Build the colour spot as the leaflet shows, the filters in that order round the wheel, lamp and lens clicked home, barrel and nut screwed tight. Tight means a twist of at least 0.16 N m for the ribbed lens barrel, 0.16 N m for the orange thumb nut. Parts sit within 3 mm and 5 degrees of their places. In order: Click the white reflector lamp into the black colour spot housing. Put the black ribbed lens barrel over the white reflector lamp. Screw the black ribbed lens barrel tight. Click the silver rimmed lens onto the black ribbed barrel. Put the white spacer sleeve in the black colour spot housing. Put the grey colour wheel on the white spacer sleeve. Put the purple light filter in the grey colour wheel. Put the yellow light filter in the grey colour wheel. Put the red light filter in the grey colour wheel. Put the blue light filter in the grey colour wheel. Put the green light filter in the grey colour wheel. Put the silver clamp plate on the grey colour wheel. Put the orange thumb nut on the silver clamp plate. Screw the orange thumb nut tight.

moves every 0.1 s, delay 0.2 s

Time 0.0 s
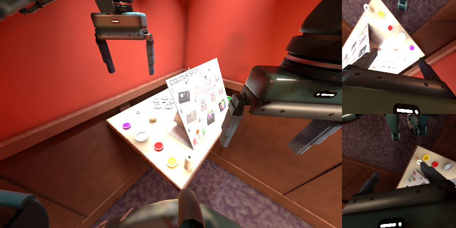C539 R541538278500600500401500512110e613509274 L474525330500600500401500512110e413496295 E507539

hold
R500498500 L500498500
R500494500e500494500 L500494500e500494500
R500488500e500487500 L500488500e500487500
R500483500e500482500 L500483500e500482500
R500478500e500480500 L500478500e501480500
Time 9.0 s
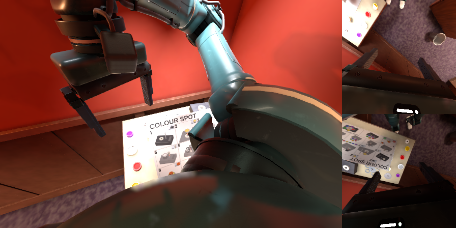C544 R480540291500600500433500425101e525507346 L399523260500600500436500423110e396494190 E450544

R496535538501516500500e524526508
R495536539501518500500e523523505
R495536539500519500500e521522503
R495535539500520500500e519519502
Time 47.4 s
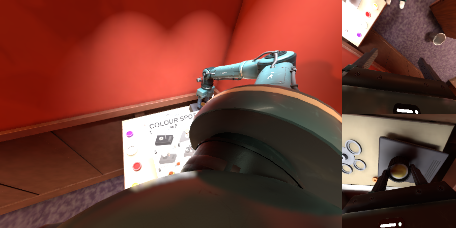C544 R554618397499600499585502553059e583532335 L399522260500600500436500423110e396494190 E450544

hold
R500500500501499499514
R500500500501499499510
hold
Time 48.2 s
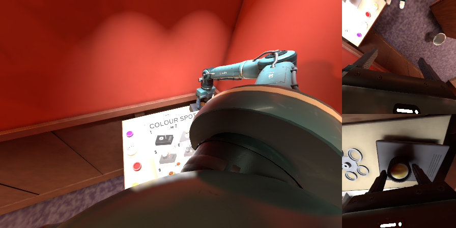C544 R554618397499600500589501545069e583532335 L399522260500600500436500423110e396494190 E450544

R500500500499450501500
R500500500499446501500
R500500500499446500500
R500500500499446500500
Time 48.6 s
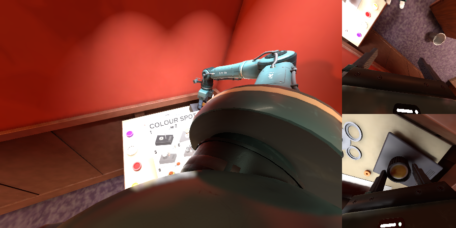C544 R554618397500600500551500586069e583532335 L399522260500600500436500423110e396494190 E450544

R500500500498446500500
R500500500498446500500
R500500500499446501500
R500500500499446501500
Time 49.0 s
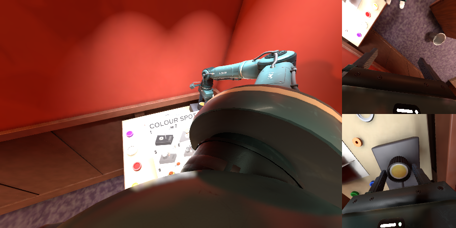C544 R554618397500600500471500596069e583532335 L399522260500600500436500423110e396494190 E450544

R500500500499447500500
R500500500499447500500
R500500500498446500500
R500500500498446500500
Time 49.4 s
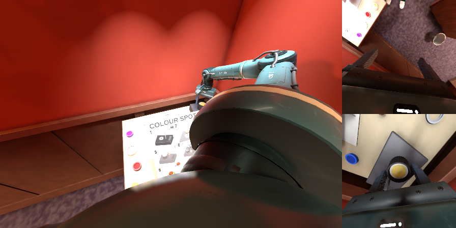C544 R554618397500600500415500553069e583532335 L399522260500600500436500423110e396494190 E450544

R500500500499461500500
R500500500500482500500
hold
R500500500500500500460
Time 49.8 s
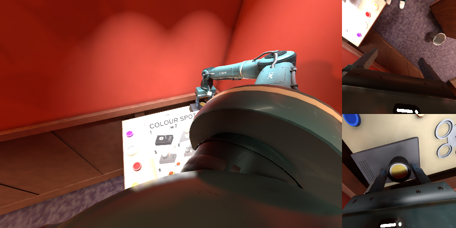C544 R554618397500600500402500480069e583532335 L399522260500600500436500423110e396494190 E450544

R500500500500501500460
R500500500500501500460
R500500500500500500460
R500500500500500500490
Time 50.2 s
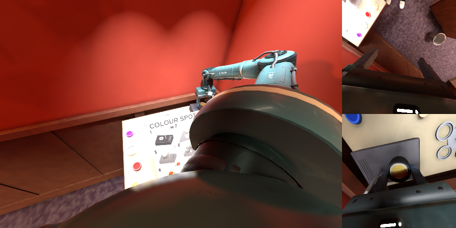C544 R554618397500600500402500479058e583532335 L399522260500600500436500423110e396494190 E450544

R500500500500514500490
R500500500501537500490
R500500500501550500500
R500500500501553500500
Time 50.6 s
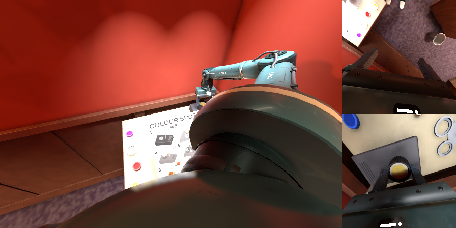C544 R554618397500600500400500495058e583532335 L399522260500600500436500423110e396494190 E450544

R500500500502554499500
R500500500502554499500
R500500500502554499500
R500500500501554499500
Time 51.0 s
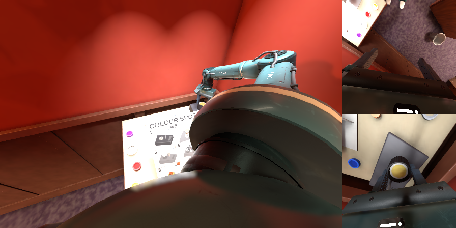C544 R554618397500600500428500570058e583532335 L399522260500600500436500423110e396494190 E450544

R500500500501554499500
R500500500502554499500
R500500500502554499500e502502499 Le500500500
R500500500502554499500
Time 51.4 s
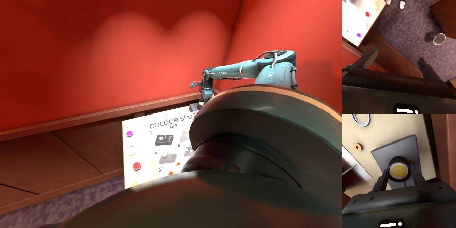C544 R554618397500600499502501600058e583532335 L399522260500600500436500423110e396494190 E450544

R499500500502554499500
R500500500503553499500
R500500501503539498500
R500500501502518498500
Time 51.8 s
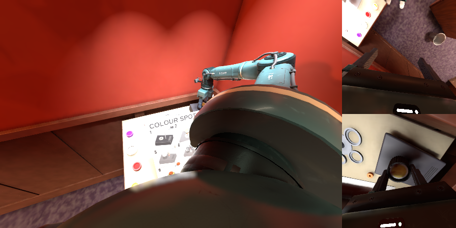C544 R554618397499600498575502566058e583533335 L399522260500600500436500423110e396494190 E450544

hold
hold
R500500500501499499514
R500500500501499499512
